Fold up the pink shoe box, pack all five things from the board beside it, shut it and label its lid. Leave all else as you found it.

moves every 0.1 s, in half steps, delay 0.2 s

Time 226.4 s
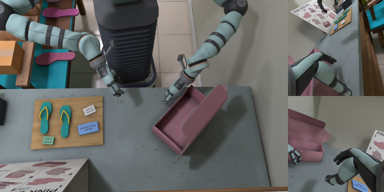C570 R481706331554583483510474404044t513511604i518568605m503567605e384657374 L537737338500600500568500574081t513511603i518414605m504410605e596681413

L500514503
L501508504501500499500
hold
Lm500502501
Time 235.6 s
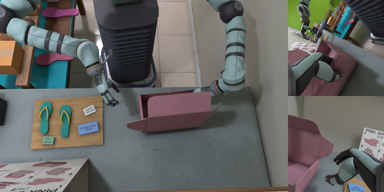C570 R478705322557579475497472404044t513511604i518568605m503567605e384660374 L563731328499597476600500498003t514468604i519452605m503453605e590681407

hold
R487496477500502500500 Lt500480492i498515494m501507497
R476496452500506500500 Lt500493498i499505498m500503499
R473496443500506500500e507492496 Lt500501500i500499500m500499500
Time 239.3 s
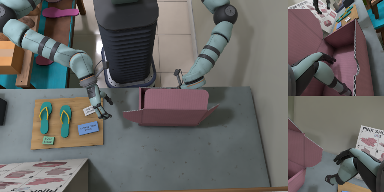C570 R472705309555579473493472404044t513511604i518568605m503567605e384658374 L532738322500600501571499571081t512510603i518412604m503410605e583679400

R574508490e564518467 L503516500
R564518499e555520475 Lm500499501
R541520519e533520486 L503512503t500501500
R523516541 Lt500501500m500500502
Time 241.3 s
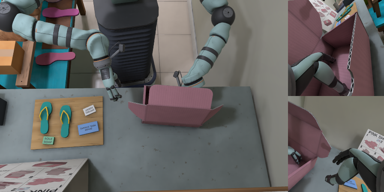C570 R477702328533593483499482402043t513511604i519564605m503568605e391648371 L532741321499600498570502571081t512511603i518411604m504406605e582682401

R496498498501500501500 Lm500500501
R499500499 Lt501498501
R503498500497500500500 Lm500502501
R522498507480496505500 Lm500502501
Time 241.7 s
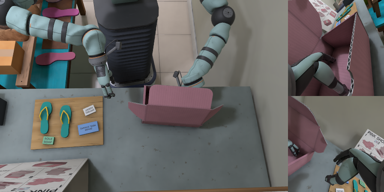C570 R474701329527595486500485401044t513511604i518567605m503568605e390647372 L532741321499600498570502571081t512512603i518411604m504406605e582682401

R543498512463490509500 Lm500503501
R556498515454488509500 Lt502497501m500503501
R559500515451488509500 Lm500504502
R557500510454488509500 Lm500505502
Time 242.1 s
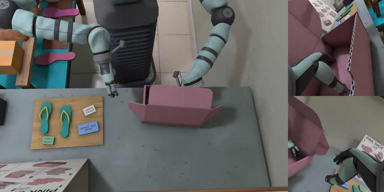C570 R480701330524592469506467406044t513511604i518567605m503568605e397651367 L532741321499600498570502571081t512512603i518411604m503406604e582682401

R557500500456488507500e561534481 Lt502496501
R558502483461492505500e560528484 Lm501506502
R560504465469494501500e563524487 Lm501507502
R562506453473494500500e561526491 Lm501508502
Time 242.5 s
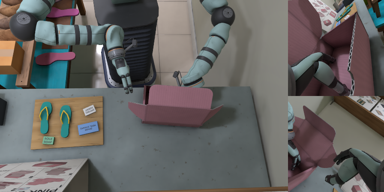C570 R492701331523580444515441421044t513511604i518567605m503568605e407657364 L532741321499600498571502571081t513511603i518411604m503406604e582682401

R563506447473496500500e561520494
R548504446479496500500e554512497 Lm501509502
R533498447486496499500e537504499 Lt501496501m500509503
R513494445493498498500e521494500 Lm500510503
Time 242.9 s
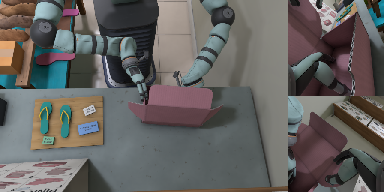C570 R506702321525566429518425437044t513511604i518567605m503568605e421662362 L532741321499600498570502571081t513511603i518411604m504407604e582681400

R499492448e510488499 Lt500495501
R493494447e507488499 Lm501511502
R494498452e510496499 Lm501512502
R496500469m500502500e506498500 Lt501495501
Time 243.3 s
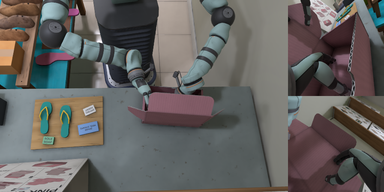C570 R510701309526561425519421442044t513511604i518567605m504566605e427662362 L532741321499600498571502571081t513509603i518411604m503407605e582681401

Lm501513503
Rm500503501 Lt500496500
Lt500498499m501514502
Rm499503501 Lm501514502
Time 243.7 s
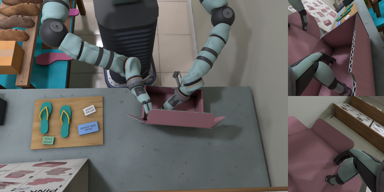C570 R510701303526561425519421442044t513511604i518567605m504567605e428661362 L532741321499600498570502571081t514507604i518411604m503408605e582681400

R499498499 Lt500499500m501515502
Lm501515502
hold
Lm501515502
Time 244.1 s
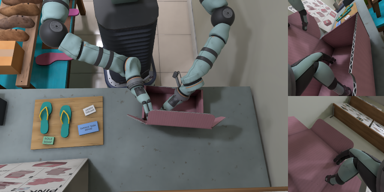C570 R510701303526561425519421442044t513511604i518567605m503568605e428661362 L531741321499600498570502571081t513508603i518411604m503409605e582681400

hold
Rm500502500
Lm502516502
hold
hold
hold
Lt499498500
Lm501516503
hold
Rm501501500
hold
hold
Rm500500501
hold
Lt500499500m501515502
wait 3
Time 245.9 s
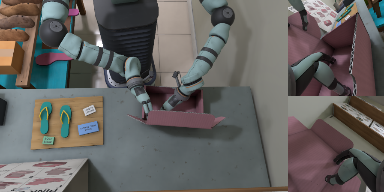C570 R509701303526561425519421442044t513511604i518567605m503567606e428661362 L531741321499600498570503571081t513507603i518411604m504411605e582681400

hold
Rm499499500
Lm501515501
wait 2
Lt501499500
Rm500500499 Lm500514502
hold
Lm500513502
R498502486m500501500
R499506474
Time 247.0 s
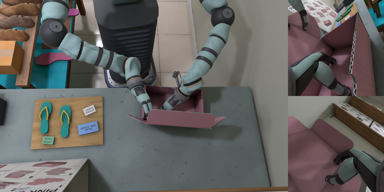C570 R509701303526561425519421442044t513511604i518567605m503567605e428661362 L531741321499600498571502571081t513506603i518411604m504411605e582681400

R500500503
R500490545m500502501e492498500
R502492568e492502500
R503498572m500501501e494510500 Lm500512502
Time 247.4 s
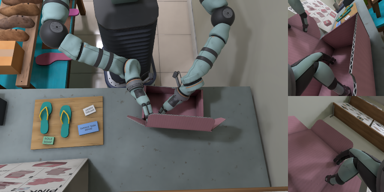C570 R509701304526561425519421442044t513511604i518567605m503568605e427661362 L531741321499600498571502571081t513506603i518411604m504411605e582681400

R483500568511502498500e476506500
R458500561524504497500m500499500e453494502
R433498551536504498500e429478507
R418496544543506497500e416466514
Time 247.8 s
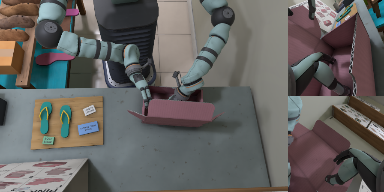C570 R505702319526567430517426435045t513511604i518567605m503569606e420661362 L531741321499600498571502571081t513506603i518411604m504411605e582682400

R418498531542506490500e415466519
R423500515541506482500e415472525 Lm500511502
R431500492537508472500e419482529
R439502471532510464500e426494531
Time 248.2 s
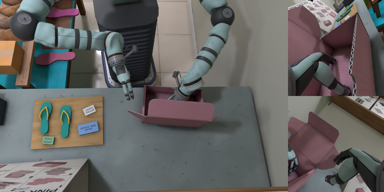C570 R489702326529581450511445417044t513511604i518567605m503568605e406656364 L531741321499600498571502571081t513506603i518411604m503411605e582681400

R443504460529512461500e434502532 Lm501511503
R447504459526512460500e442506531
R466500474516508473500e466504519
Lt500504501m501510502
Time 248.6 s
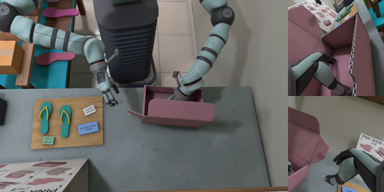C570 R475703319551580468490469406044t513511604i518567605m503568605e387654372 L531741321499600498571503571081t514506603i518411604m503411606e582681401

R501498499 Lt499505501
Lm501509502
hold
R503498497
